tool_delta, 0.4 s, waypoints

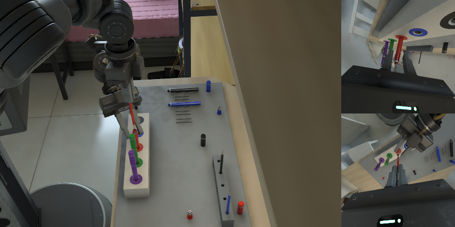R -128 595 681, 1 100 0, 24 0 97, 5. L -134 739 693, 39 50 -78, 89 0 45, 26. Base. Camera 1742, -3 70 72, 100 4 0

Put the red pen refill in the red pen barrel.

R500501508500500500496 L500500500500500500500 B500500500
